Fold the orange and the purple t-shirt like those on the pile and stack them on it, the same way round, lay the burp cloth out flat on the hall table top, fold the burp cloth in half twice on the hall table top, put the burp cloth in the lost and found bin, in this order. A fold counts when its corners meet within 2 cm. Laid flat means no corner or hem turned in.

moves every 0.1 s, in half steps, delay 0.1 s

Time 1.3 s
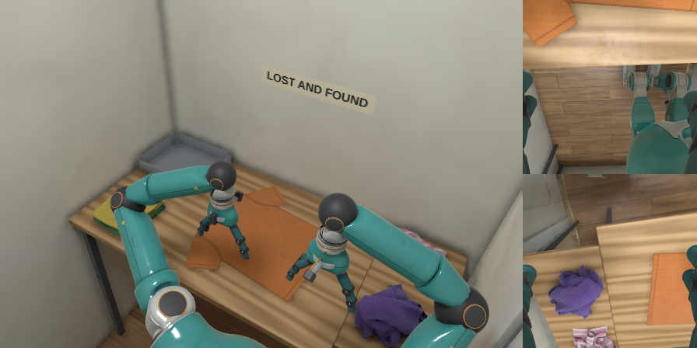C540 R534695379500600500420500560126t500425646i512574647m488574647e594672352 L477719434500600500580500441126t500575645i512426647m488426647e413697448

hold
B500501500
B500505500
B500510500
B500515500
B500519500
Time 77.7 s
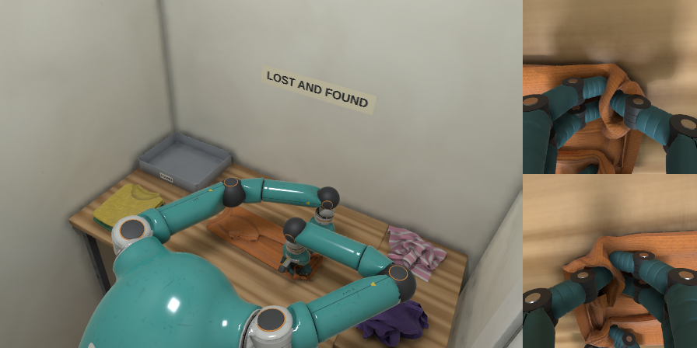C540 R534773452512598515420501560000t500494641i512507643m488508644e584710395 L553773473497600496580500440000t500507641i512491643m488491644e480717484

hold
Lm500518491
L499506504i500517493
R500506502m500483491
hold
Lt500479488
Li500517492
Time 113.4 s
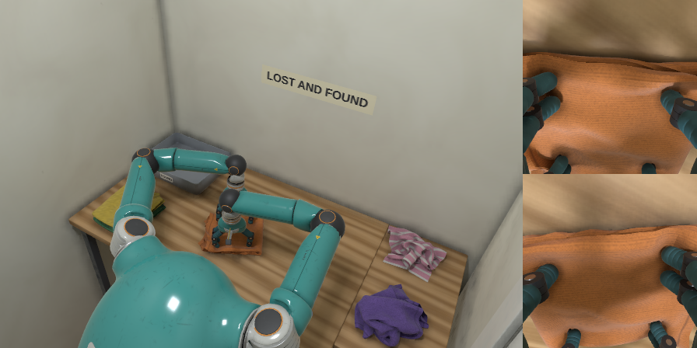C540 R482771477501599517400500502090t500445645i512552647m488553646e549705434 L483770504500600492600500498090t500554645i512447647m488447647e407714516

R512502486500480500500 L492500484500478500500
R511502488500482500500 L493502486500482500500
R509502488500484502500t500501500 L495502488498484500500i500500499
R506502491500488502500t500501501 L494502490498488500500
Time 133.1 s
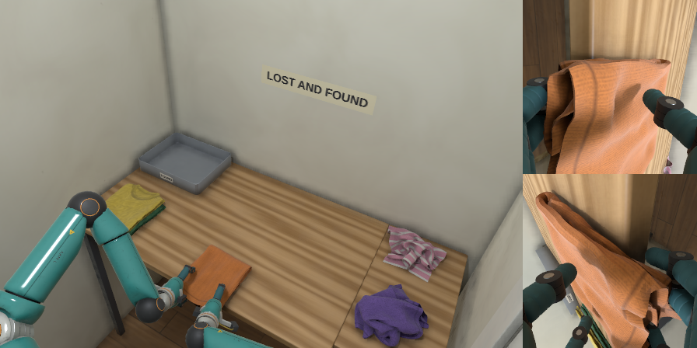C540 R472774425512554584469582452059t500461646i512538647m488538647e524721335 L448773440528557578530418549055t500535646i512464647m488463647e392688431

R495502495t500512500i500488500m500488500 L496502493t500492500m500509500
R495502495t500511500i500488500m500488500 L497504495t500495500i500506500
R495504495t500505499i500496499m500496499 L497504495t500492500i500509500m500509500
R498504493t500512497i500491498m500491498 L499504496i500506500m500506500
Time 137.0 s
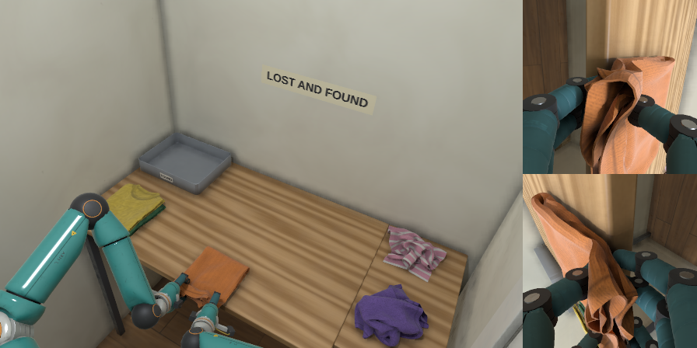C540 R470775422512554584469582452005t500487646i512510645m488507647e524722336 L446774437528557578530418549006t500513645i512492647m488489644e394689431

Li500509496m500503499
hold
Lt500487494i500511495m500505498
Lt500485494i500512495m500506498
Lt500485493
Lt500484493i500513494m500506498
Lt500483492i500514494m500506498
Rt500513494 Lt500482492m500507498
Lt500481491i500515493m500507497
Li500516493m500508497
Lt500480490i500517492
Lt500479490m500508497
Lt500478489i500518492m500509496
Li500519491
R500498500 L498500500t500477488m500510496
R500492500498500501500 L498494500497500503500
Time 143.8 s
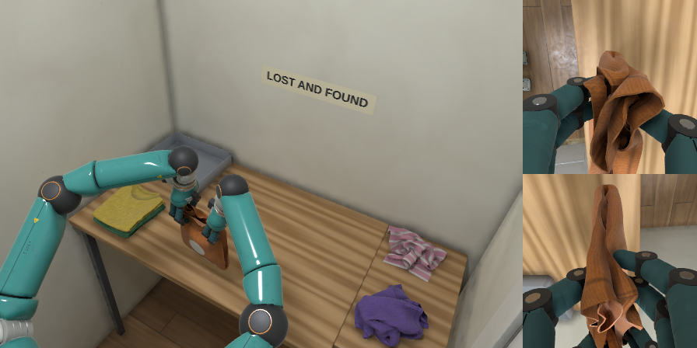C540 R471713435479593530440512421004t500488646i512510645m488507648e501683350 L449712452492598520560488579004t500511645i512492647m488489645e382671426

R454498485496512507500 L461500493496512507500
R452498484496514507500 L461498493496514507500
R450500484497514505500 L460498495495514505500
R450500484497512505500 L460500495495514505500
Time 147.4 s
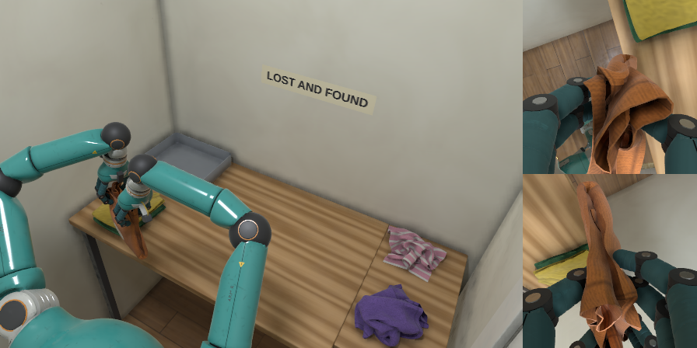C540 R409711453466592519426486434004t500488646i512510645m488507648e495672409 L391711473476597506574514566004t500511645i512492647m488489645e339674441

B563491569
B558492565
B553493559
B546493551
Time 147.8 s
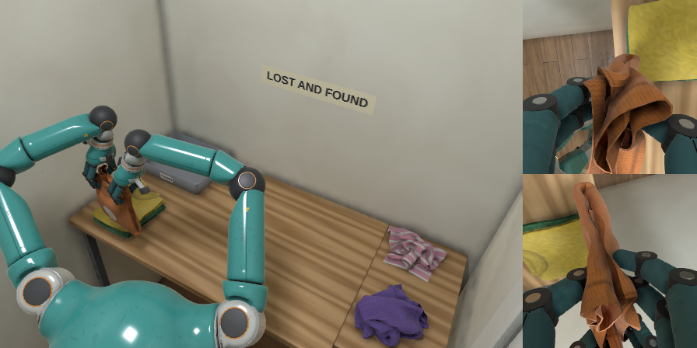C540 R398711473462592512441486421004t500488646i512510645m488507648e490672446 L376711490475597501559514579004t500511645i512492647m488489645e331674447

B537494541
B526495530
B515497518
R499498494500500500500 L499498494
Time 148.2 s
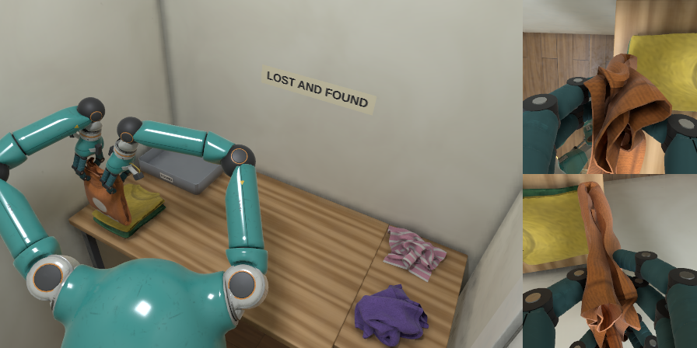C540 R391711482461592508449486415003t500488646i512510645m488507648e485672464 L368711496475597498551515585004t500511645i512492647m488489645e327674449

hold
hold
hold
hold
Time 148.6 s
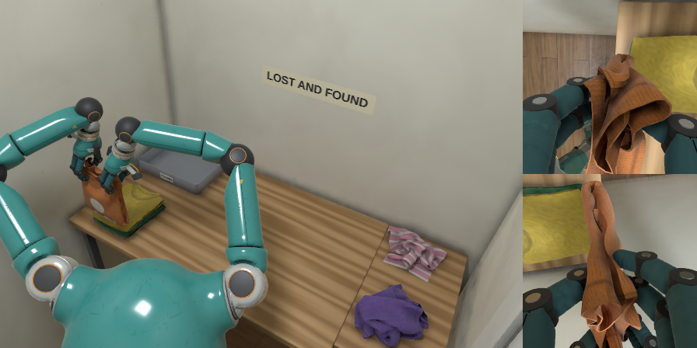C540 R390711481461592508449486415003t500488646i512510645m488507648e485672464 L367711495475597499551514585004t500511645i512492647m488489645e327674449

hold
hold
hold
hold
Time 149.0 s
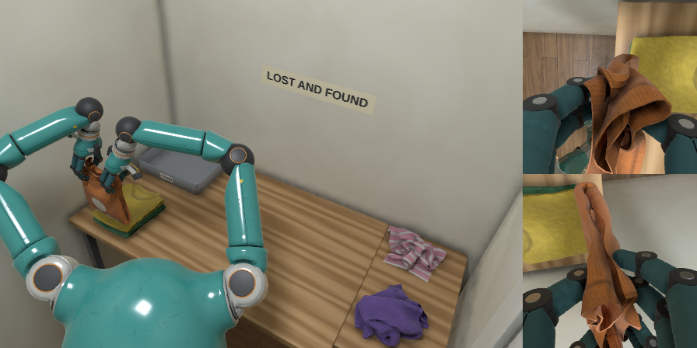C540 R390711481461592508449486415003t500488646i512510645m488507648e486672464 L367711495475597499551514585004t500511645i512492647m488489645e327674449

hold
hold
hold
hold
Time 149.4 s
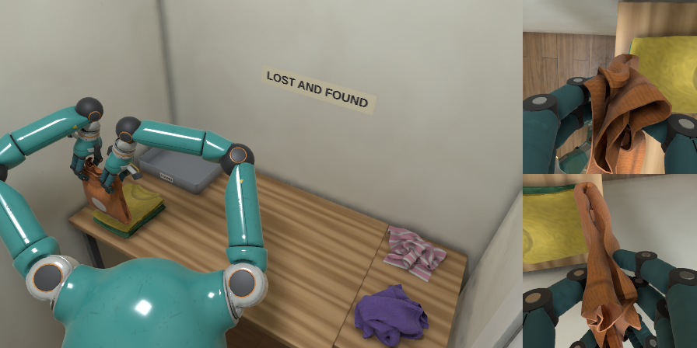C540 R390711481461592508449486415003t500488646i512510645m488507648e486672464 L367711495475597499551514585004t500511645i512492647m488489645e327674449

hold
hold
hold
hold
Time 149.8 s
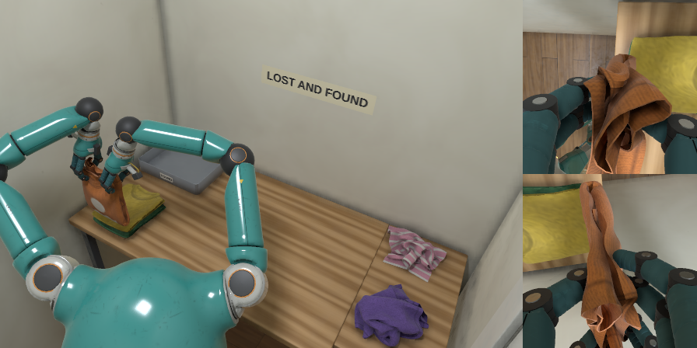C540 R390711481461592508449486415003t500488646i512510645m488507648e486672464 L367711495475597499551514585004t500511645i512492647m488489645e327674449

hold
hold
hold
hold
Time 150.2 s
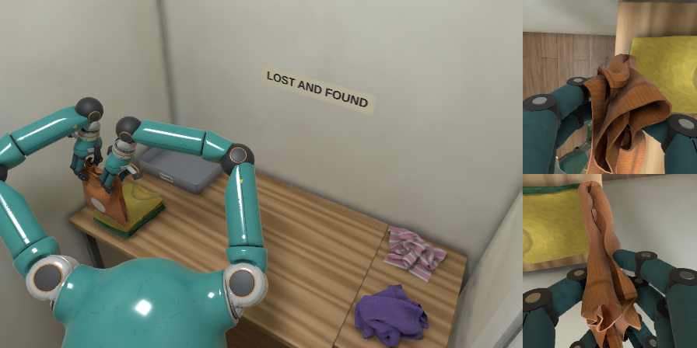C540 R390711481461592508449486415003t500488646i512510645m488507648e486672464 L367711495475597499551514585004t500511645i512492647m488489645e327674449

hold
hold
hold
hold
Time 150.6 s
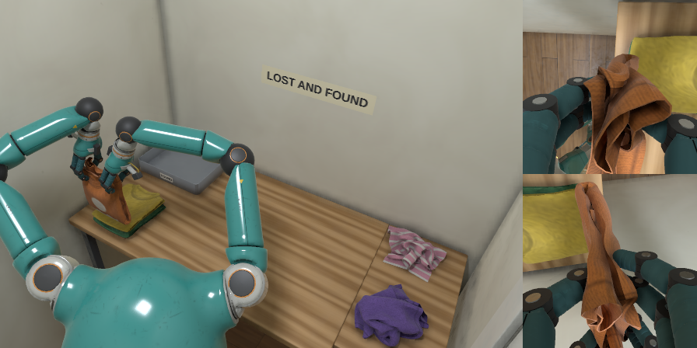C540 R390711481461592508449486415003t500488646i512510645m488507648e486672464 L367711495475597499551514585004t500511645i512492647m488489645e327674449

hold
hold
hold
R497500503 L496500501
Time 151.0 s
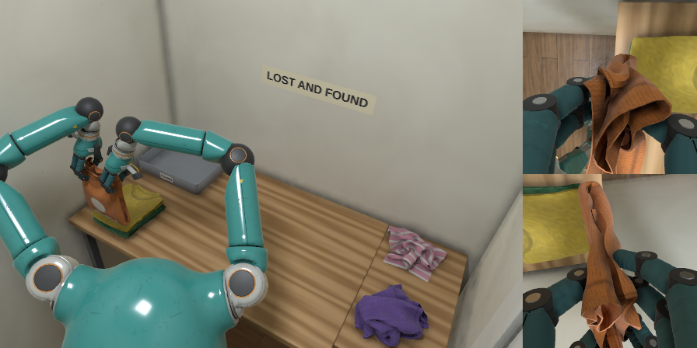C540 R390711481461592508449486415003t500488646i512510645m488507648e486672464 L367711495475597499551514585004t500511645i512492647m488489645e327674449

R492502506 L491502504
R487504509 L485504511
R483506512 L482504516
R479510518 L477508519
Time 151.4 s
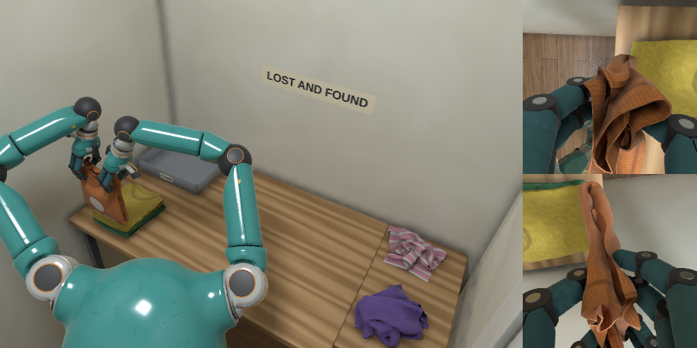C540 R388712483462592508449486415003t500488646i512510645m488507648e483673464 L365712498475597499551514585004t500511645i512492647m488489645e326674449

R478514522500498500500 L475512519
R483520519 L482520516500498500500
R492526517 L490526514
R503528515 L499528514
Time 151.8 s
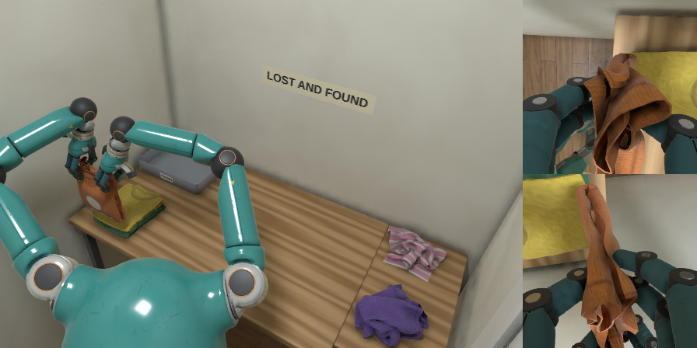C540 R384716487462592507450486415003t500488646i512510645m488507648e479676466 L361716501475597498550515585004t500511645i512492647m488489645e325677449

R508530516 L506530516502500500500
R512528519 L512528519
R513524524500500502500e515510508 L515524524500500500500
R514520526 L514520526498500501500
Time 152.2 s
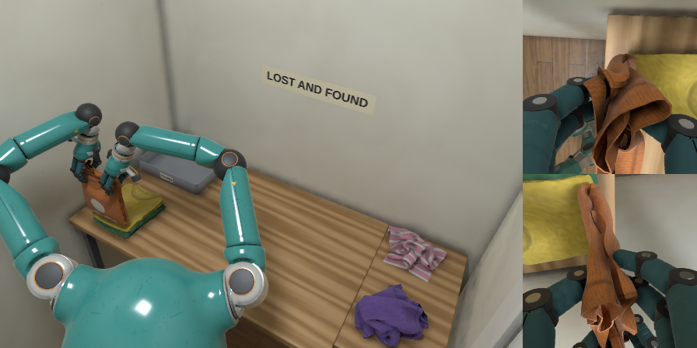C540 R387722492461592507450486415003t500488646i512510645m488507648e481680468 L363722506475597498550514585004t500511645i512492647m488489645e327678452

R514516526498500501500 L516518527
R514514526 L516518527
R515516524 L516518527498500500500
R517518525498500500500 L516516527
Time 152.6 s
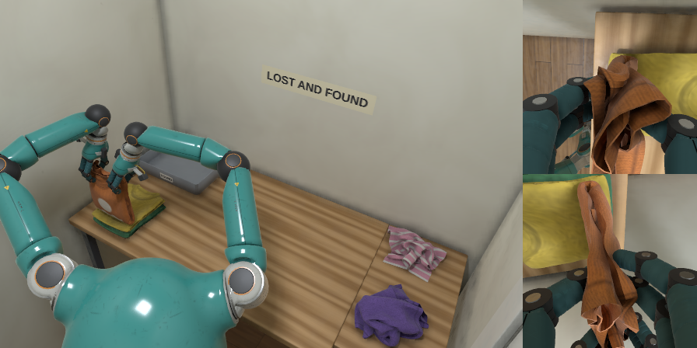C540 R390726497460592506450484415003t500488646i512510645m488507648e483683470 L366726511474597497550516585004t500511645i512492647m488489645e332680458

R517518525 L517518525500500502500e526498519
R515518524 L517518525
R513520524500500502500 L515518522
R511520523 L513520524500500500500
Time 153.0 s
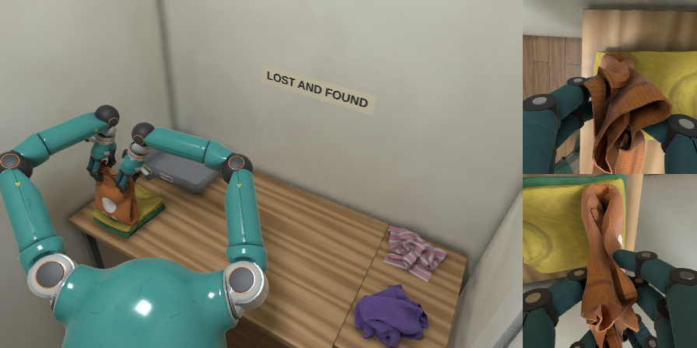C540 R393730503460591505450483415003t500488646i512510645m488507648e486687472 L370730517473596496550517585004t500511645i512492647m488489645e337680462

R511520523 L513522524
R512520526 L513522522
R512524526e503510505 L515522522
R513526524 L515524522
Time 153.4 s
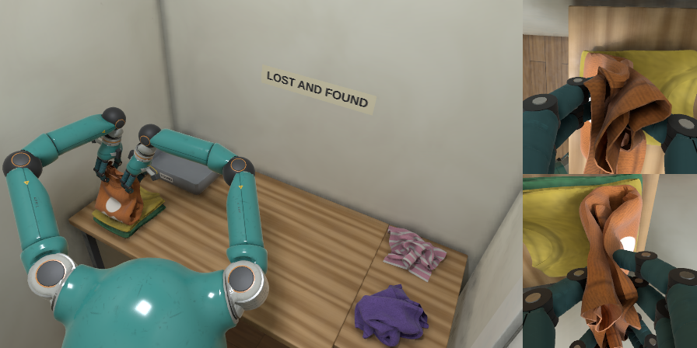C540 R396735508460591505450483415003t500488646i512510645m488507648e487690473 L373735522473596496550517585004t500511645i512492647m488489645e342682466

R514524520 L511526521
R512524519 L510524519
R508520516 L506520516500500500500
R506516510 L505516512
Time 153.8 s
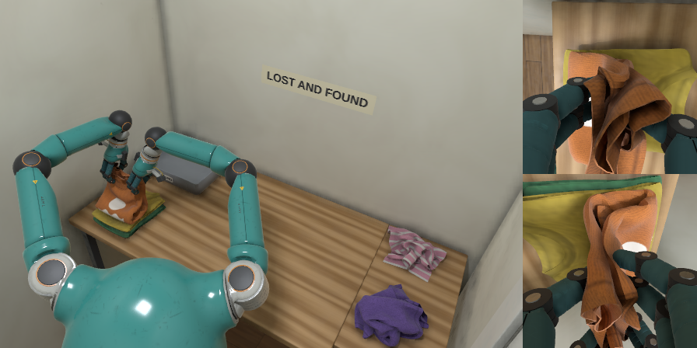C540 R398740512460591505450483415003t500488646i512510645m488507648e488693474 L375740526473596496550517585004t500511645i512492647m488489645e345685469

R505512505 L502512507
R503506503 L501506504
hold
hold
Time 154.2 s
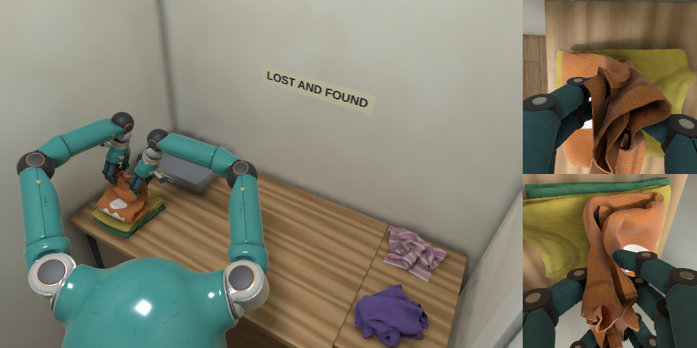C540 R399742513460591505450483415003t500488646i512510645m488507648e489694475 L376741527473596496550517585004t500511645i512492647m488489645e346686469

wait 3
R500500498
hold
R500498498
hold
R498500500
hold
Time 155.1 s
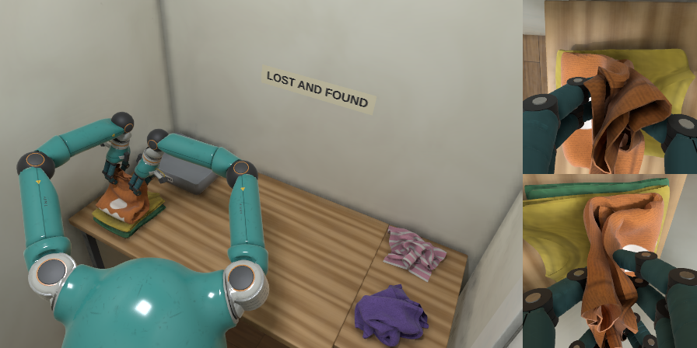C540 R399741513460591505450483415003t500488646i512510645m488507648e489694475 L376741527473596496550517585004t500511645i512492647m488489645e346686469

hold
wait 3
R503502503 L501502502
R504504507498500500500 L503504505498500501500
R508508510498500501500 L506508510
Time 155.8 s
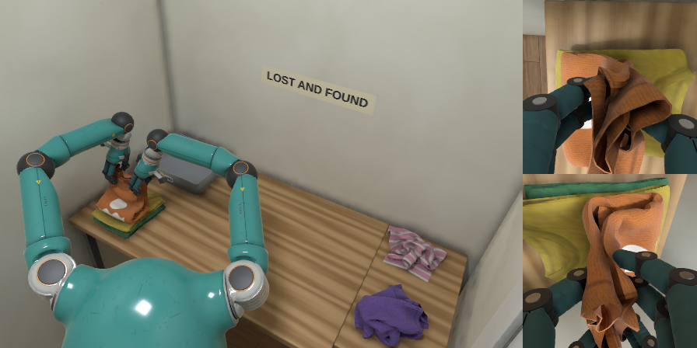C540 R399742513460591505450483415003t500488646i512510645m488507648e488695475 L376742527473596496550517585004t500511645i512492647m488489645e347686470

R507512512 L507512512
R511514515498500501500 L508512516498500501500
R510514517 L510514517
R510516517498500501500 L510516517498500501500
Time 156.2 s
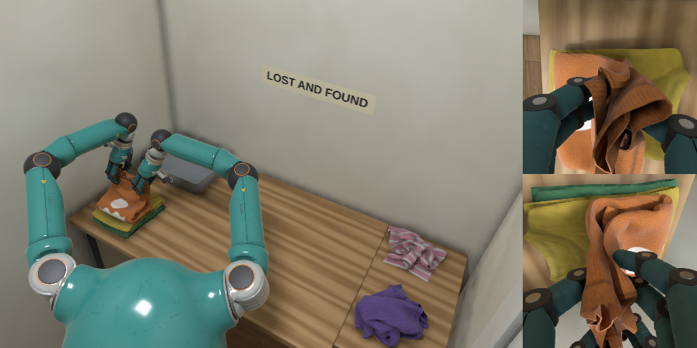C540 R401744516459591503450480416003t500488646i512510645m488507648e489697476 L378744530472596494550520584004t500511645i512492647m488489645e352688473

R508518516 L508516516
R510518517498500501500 L508516516498500501500
R510516517498500501500 L508516516
R510518517498500501500 L508518516498500501500
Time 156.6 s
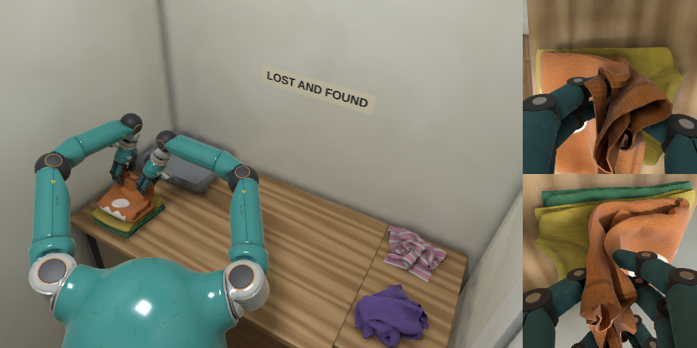C540 R403748520458591502450478416003t500488646i512510645m488507648e490701476 L380748534471596492550522584004t500511645i512492647m488489645e357691475

R508518516498500501500 L508518516498500501500
R509518514498500501500e500510502 L509520514497500503500
R509518514498500501500e500508502 L509520514
R508520516497500503500e497514503 L509520514498500501500
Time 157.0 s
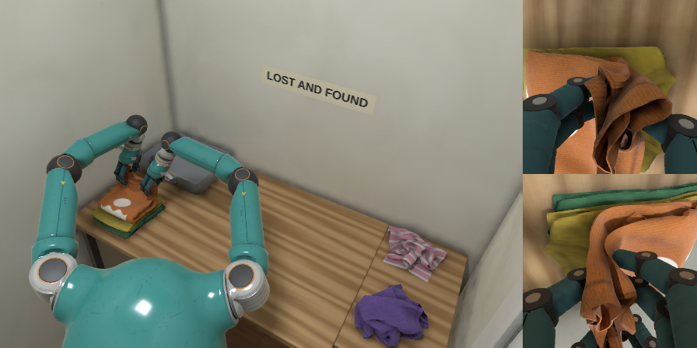C540 R405752523457590500451477416003t500488646i512510645m488507648e490703477 L381751537470595490549524584004t500511645i512492647m488489645e361694477

R508522516495500503500 L509520514498500501500t500490496
R506518516 L509518514498500501500
R505514512498500501500 L507518512498500501500
R504510507 L504512507498500501500
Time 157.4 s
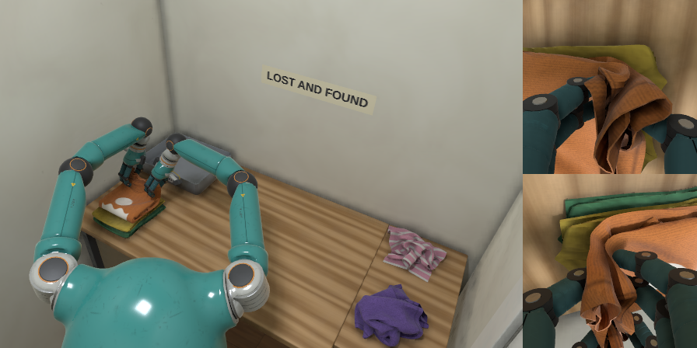C540 R407756526455589497451473417003t500488646i512510645m488507648e488707478 L383756540469594488549527583004t500511645i512492647m488489645e369700480

R503508505 L503510505
hold
hold
hold
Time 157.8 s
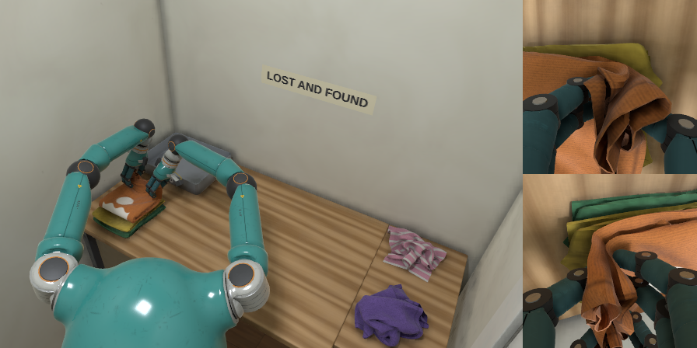C540 R407758527455589497451473417003t500488646i512510645m488507648e488708478 L384758541468594487549528583004t500511645i512492647m488489645e371701480

hold
hold
R497496495 L497496497
R494490490 L494490492
R492484484502500499500 L491482486502500499500
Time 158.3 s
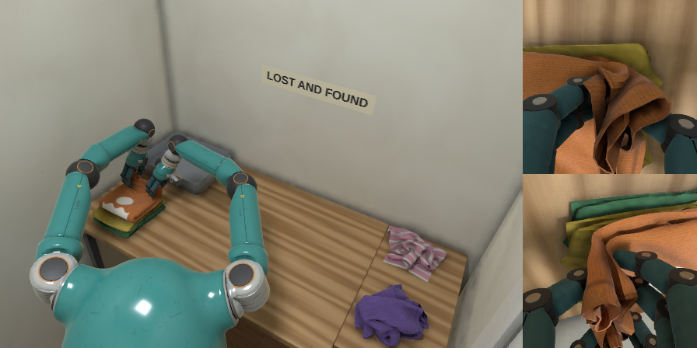C540 R407757527455589497451473417003t500488646i512510645m488507648e489708478 L384757541468594487549528583004t500511645i512492647m488489645e371700480

R489480479 L489478479
R486476474503500497500 L486474474502500499500
R484474472505500497500 L486472474505500497500
R482470471 L484472472505500497500
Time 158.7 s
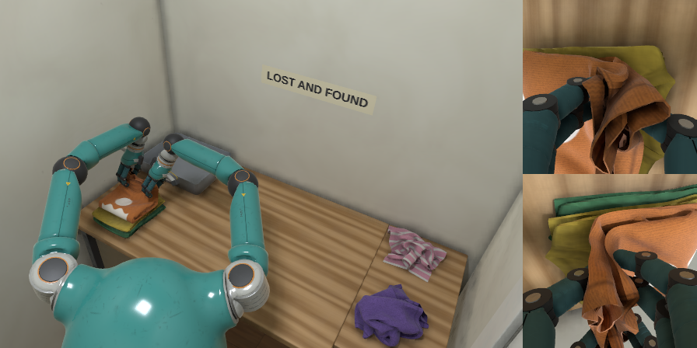C540 R404752522457590499451476417003t500488646i512510645m488507648e490703477 L381752536469595490549525583004t500511645i512492647m488489645e359694477

R482468473502500499500 L484470472503500497500
R482468473503500497500e494466490 L483472469502500499500
R482470471505500497500 L483472467502500499500
R484470472 L481472467502498499500
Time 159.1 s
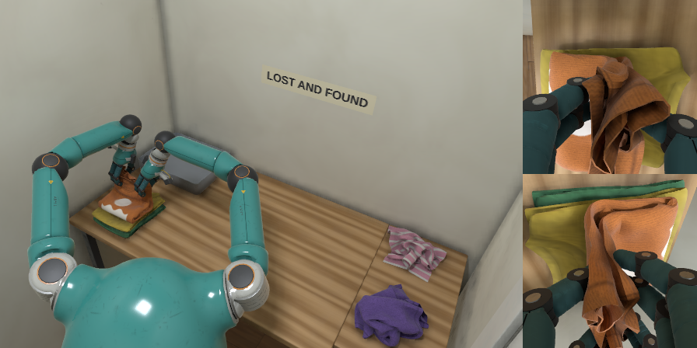C540 R400746516458591502450479416003t500488646i512510645m488507648e489696475 L377746530471595493550521584004t500511645i512492647m488489645e349688472

R484472472502498499500 L480472471502498499500e465478475
R485472470 L482472473500500498500e469478474
R485468470502500499500 L486470474500500498500
R484468472 L486470472502500499500
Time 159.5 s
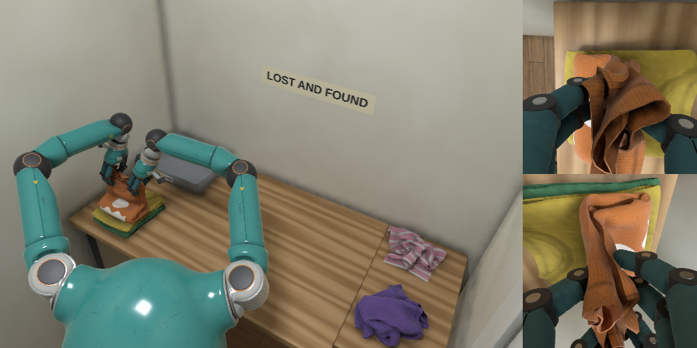C540 R397739509459591504450481415003t500488646i512510645m488507648e488691474 L373739523472596495550519585004t500511645i512492647m488489645e342684467

R484468473502500499500 L486468472502500499500
R484470472502500499500 L484470472502500499500
R484468472502500499500 L484470472
R485468470 L484470472500500498500
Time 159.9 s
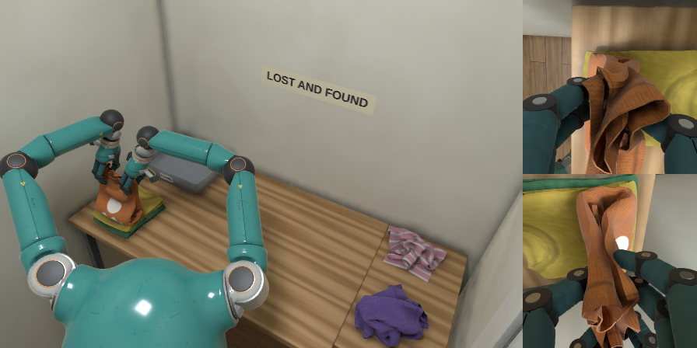C540 R394733504460591506450483415003t500488646i512510645m488507648e486688472 L370734518474596497550517585004t500511645i512492647m488489645e337682463

R483470469 L484468473
R484472472502500499500 L482468473
R486472472e489474487 L484468473502500500500
R486472472e489474487 L484470472
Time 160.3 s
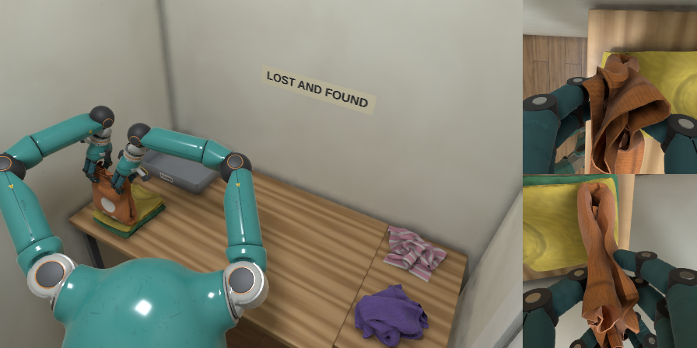C540 R390726497461592507450485415003t500488646i512510645m488507648e483682469 L366726511474597498550515585004t500511645i512492647m488489645e331679456

R484474472 L484472472
R483476469 L482474471
R479478466500500498500 L481476469500500498500
R478480464 L481476467
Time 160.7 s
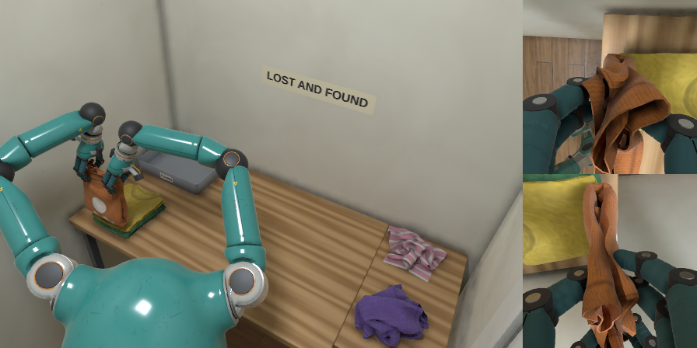C540 R386720490461592507449485415003t500488646i512510645m488507648e480678467 L363720505475597498550515585004t500511645i512492647m488489645e326678451

R481488469 L483484467
R495510488 L493506486
R506530508 L504528507
R515532524500500502500e518514511 L512532526498498501500
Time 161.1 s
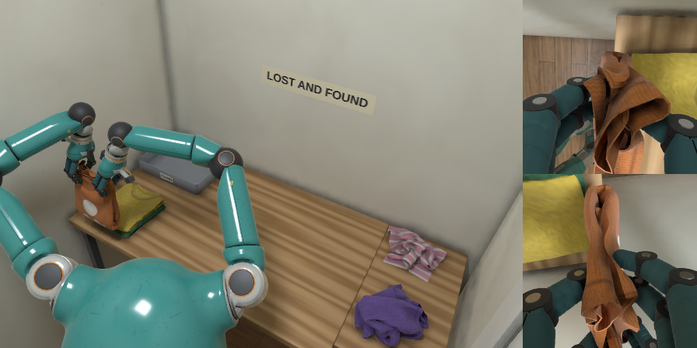C540 R383720485462592508449486415003t500488646i512510645m488507648e479678467 L360719500475597499550514585004t500511645i512492647m488489645e323679449

R519526533498500501500e520514511 L517528533498500501500e525498525
R521522534498498501500 L517524531498500501500
R519522533498498501500 L518522529498500501500
R516522535 L517526531
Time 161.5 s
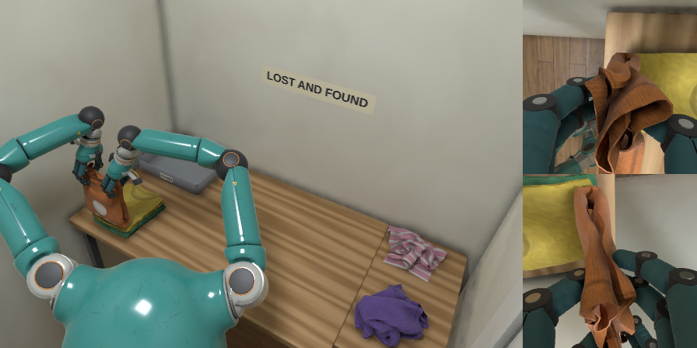C540 R387726492461592506450484415003t500488646i512510645m488507648e483682470 L364725506474597497550516585004t500511645i512492647m488489645e329679454

R517524533 L519528531
R517528531500502502500 L519526531500500500500
R516528527498502501500 L517526531500500502500
R516530527 L517528533
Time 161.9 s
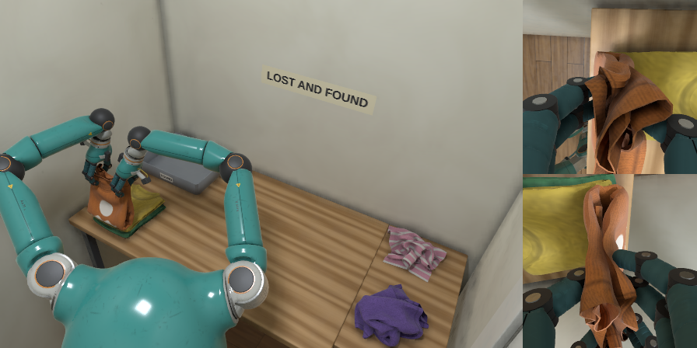C540 R391731499460591505450483415003t500488646i512510645m488507648e485687472 L368731513474596496550517585004t500511645i512492647m488489645e334681460

R516530528 L515530530
R514532528e509516506 L514530528498500500500
R514532526498500501500e509516506 L514532526
R517532525 L515532524500500502500
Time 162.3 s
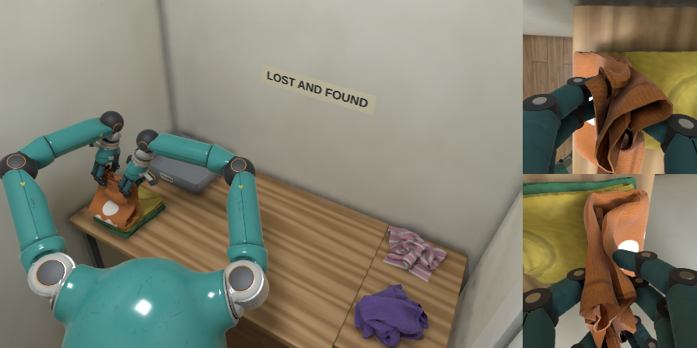C540 R394738505460591504450482415003t500488646i512510645m488507648e487691474 L371737520473596495550519585004t500511645i512492647m488489645e340684465

R517532525 L514532526500500502500
R516530527500500502500 L514532526
R516530528498500501500 L514534526498500501500
R516530527496500501500 L516532528
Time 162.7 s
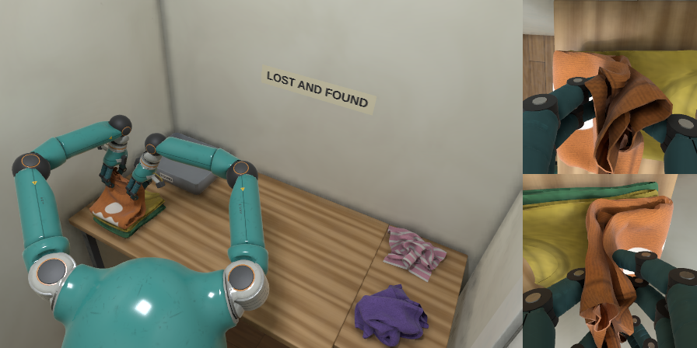C540 R398745511458591503450480416003t500488646i512510645m488507648e489697475 L374745525472596494549520585004t500511645i512492647m488489645e346688470

R516530527 L518530529498500501500
R516532527497500503500 L516530527495500503500
R514532528495500503500 L514532526495500503500
R514528526495500503500 L513530524495502503500
